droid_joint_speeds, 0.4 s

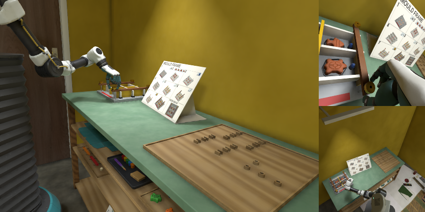R joints 27 7 74 -29 -89 71, 524 -376 873, -1 0 -100, 24 -97 0, 21, tips 15 22 125, 15 72 125, 6 43 73, -10 41 62, -22 39 56. Torso joints 395. Base. Camera -637 -1013 1126, 93 27 -27, 29 -96 5

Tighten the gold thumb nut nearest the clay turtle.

[-0.40, 0.46, 0.62, 1.27, 0.60, -1.70, 0.79, 0.000, 0.000, 0.000, 0.000, 0.000, 0.000, 0.000, 0.000, 0.000, 0.000, -0.002, 0.007, 0.002, 0.000, 0.008, 0.000, 0.000, 0.000, 0.000]
